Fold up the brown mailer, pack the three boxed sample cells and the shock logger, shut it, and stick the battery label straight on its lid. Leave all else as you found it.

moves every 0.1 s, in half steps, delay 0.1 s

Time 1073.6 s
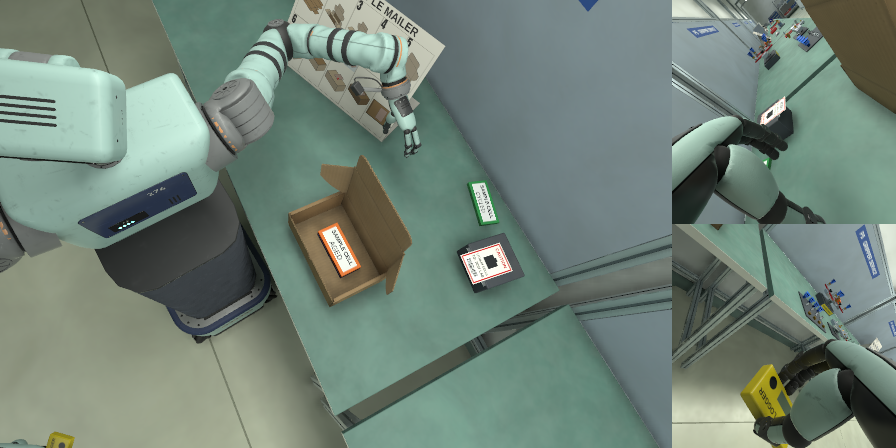C570 R402708211509599486597488480035t513516604i518563605m504563605e324704255 L564700372507599486438515577070t513502605i518420605m503420605e490689432

L573520468498464505500
L571520468497464504500
L571520468497464504500
L573520468498466505500
L573520468498466505500
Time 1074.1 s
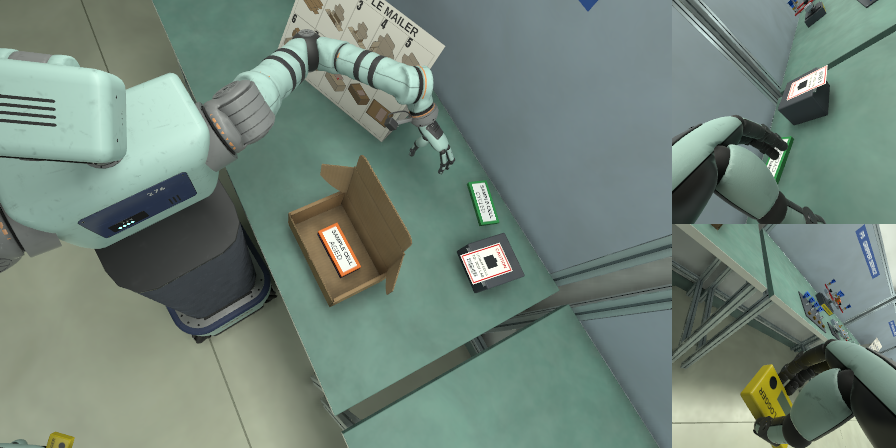C570 R402708211509599486597488480035t513516604i518563605m504563605e324704255 L587707363504599485414511550070t513502605i518420605m503420605e510689425

L571520468497464504500
L571520468497464504500
L571520468498464505500e560492454
L572520470498464505500e559494448
L572520470498464505500e557486447
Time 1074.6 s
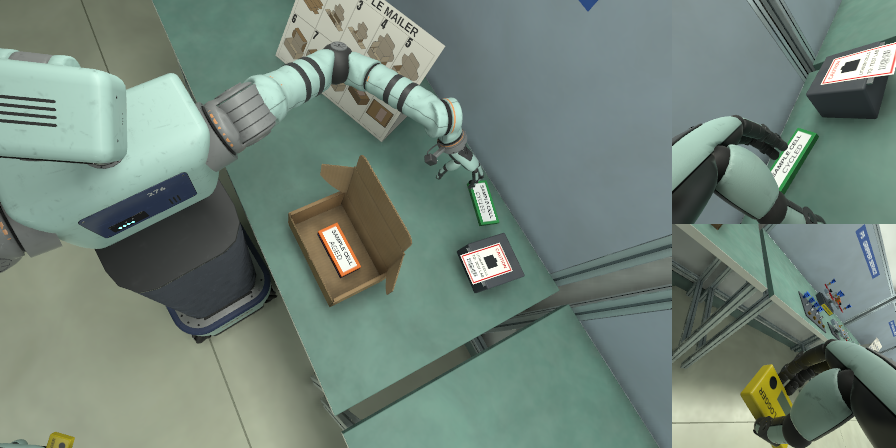C570 R402708211509599486597488480035t513516604i518563605m504563605e324704255 L607713355503599484402506519070t513502605i518420605m503420605e527686413

Rt501521495i499487497m500493499 L571518468497464504500e558486440
L571518468497464504500
L572518470497464504500
L567516473499468503500
L541506483498480501500
